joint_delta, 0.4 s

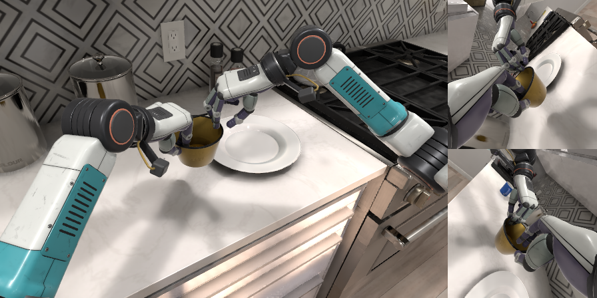R joints 66 31 -38 92 76 -75 -27, 613 -69 174, 25 14 -96, 36 90 23, 16, tips 15 34 120, 23 64 122, 6 65 122, -9 31 77, -18 32 69. L joints 66 34 -48 95 78 -59 -25, 613 35 147, 31 -23 -92, -34 88 -33, 0, tips 16 -40 122, 24 -55 121, 9 -53 123, -8 -29 64, -17 -31 56. Torso joints 405. Camera 159 218 520, 67 -42 -61, -52 -86 3

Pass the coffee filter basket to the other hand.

R487499498504494513496508t499494501i500503500m500501501r500500501l500501502 L500500500500499501500500t503481491i498507498m496513493r500500499l500500501
